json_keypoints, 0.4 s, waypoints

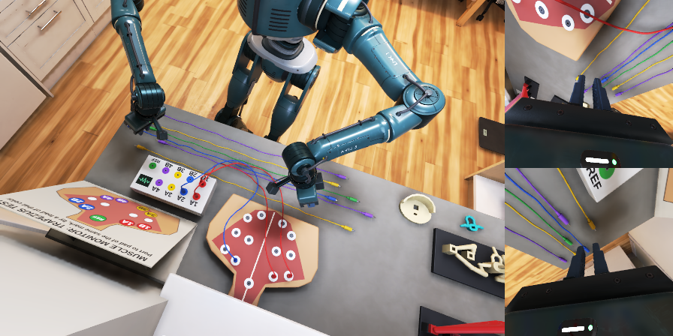R 565 -142 898, 16 -36 -92, 98 -4 19, 16. L 454 423 929, -6 41 -91, -79 -57 -21, 16. Base. Camera 747 370 1632, -36 -18 -92, -58 81 6
{"right": {"points": [546.1, -98.1, 1008.1, 547.7, -141.0, 894.6, 582.7, -142.4, 901.2]}, "left": {"points": [460.7, 374.1, 1037.7, 439.9, 413.3, 924.8, 468.2, 433.7, 932.3]}, "base": [0.0, 0.0, 0.000]}

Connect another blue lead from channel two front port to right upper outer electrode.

{"right": {"points": [528.4, -128.8, 954.0, 532.0, -209.6, 863.7, 567.0, -202.8, 866.0]}, "left": {"points": [400.4, 373.0, 965.4, 361.4, 445.0, 875.9, 394.7, 457.6, 878.6]}, "base": [-0.1, 0.0, 0.000]}
